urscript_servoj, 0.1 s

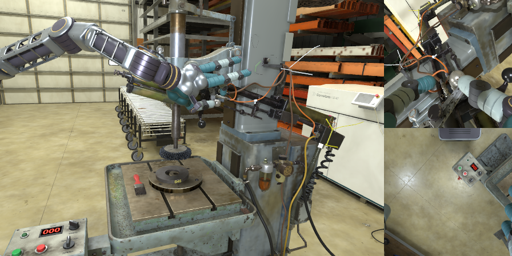R joints -22 13 8 66 -21 110 -66, 547 -146 834, 0 0 -100, 0 100 0, 202, tips 0 -119 232, 37 116 235, 0 116 235, -37 116 235. L joints 10 59 23 56 -113 80 68, 1005 531 506, 35 87 -35, -65 -4 -76, 39, tips 0 33 231, 37 -161 209, 0 -34 235, -37 -164 207. Torso joints 224. Camera 1340 -416 648, -40 88 -26, 91 42 3
servoj([-0.3767, 0.2306, 0.1425, 1.1542, -0.3600, 1.9154, -1.1493]) # right
rq_move(0) # right
set_thumb([0.000, -0.119, 0.232]) # right
set_index([0.037, 0.116, 0.235]) # right
set_middle([0.000, 0.116, 0.235]) # right
set_ring([-0.037, 0.116, 0.235]) # right
servoj([0.1775, 1.0291, 0.3977, 0.9735, -1.9791, 1.3897, 1.1840]) # left
rq_move(206) # left
set_thumb([0.000, 0.033, 0.231]) # left
set_index([0.037, -0.161, 0.209]) # left
set_middle([0.000, -0.034, 0.235]) # left
set_ring([-0.037, -0.164, 0.207]) # left
set_torso([0.224])

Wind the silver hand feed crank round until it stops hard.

servoj([-0.3765, 0.2336, 0.1423, 1.1519, -0.3592, 1.9163, -1.1493]) # right
servoj([0.1876, 1.0616, 0.3862, 0.9247, -2.0462, 1.3485, 1.2020]) # left
rq_move(207) # left
set_thumb([0.000, 0.032, 0.232]) # left
set_index([0.037, -0.165, 0.206]) # left
